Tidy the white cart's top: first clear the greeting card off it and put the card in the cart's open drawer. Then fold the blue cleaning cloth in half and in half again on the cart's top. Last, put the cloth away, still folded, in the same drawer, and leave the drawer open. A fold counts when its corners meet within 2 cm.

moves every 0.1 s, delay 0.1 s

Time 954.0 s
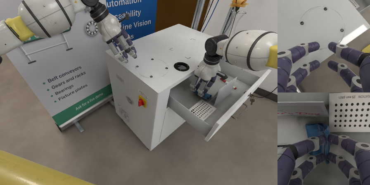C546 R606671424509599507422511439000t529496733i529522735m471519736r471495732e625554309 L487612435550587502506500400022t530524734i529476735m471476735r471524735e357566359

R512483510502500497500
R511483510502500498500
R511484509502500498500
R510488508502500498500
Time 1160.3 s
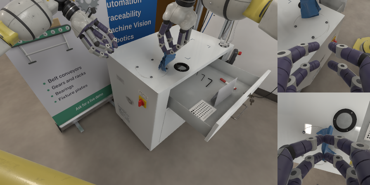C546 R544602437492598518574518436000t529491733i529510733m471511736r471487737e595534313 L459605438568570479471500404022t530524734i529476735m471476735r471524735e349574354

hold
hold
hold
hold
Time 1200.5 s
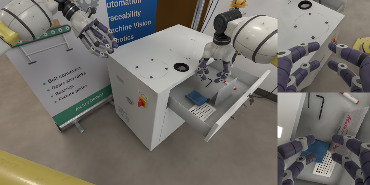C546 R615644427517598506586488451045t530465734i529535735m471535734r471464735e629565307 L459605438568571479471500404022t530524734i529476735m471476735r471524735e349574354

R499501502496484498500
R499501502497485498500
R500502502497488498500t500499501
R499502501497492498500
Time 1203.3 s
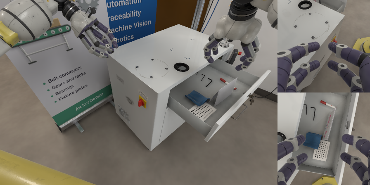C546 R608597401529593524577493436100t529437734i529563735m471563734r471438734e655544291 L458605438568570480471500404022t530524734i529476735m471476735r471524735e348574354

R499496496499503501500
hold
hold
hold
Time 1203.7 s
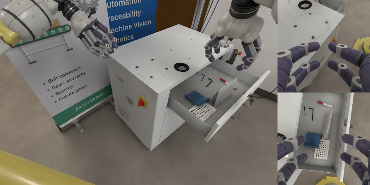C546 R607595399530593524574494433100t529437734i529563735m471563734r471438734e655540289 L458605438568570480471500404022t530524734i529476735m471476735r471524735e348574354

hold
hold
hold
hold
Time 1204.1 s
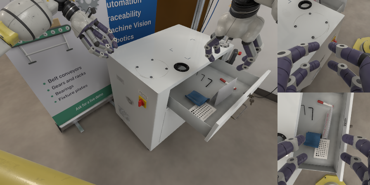C546 R607595399529593523574493433100t529437734i529563735m471563734r471438734e655540290 L458605438568570479471500404022t530524734i529476735m471476735r471524735e348574354

hold
hold
hold
hold
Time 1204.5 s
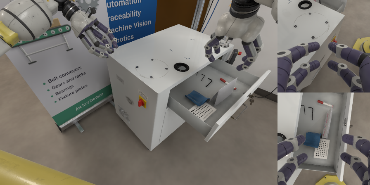C546 R607595399529593523574493433100t529437734i529563735m471563734r471438734e655540290 L458605438568570479471500404022t530524734i529476735m471476735r471524735e348574354

hold
hold
R500500500
done
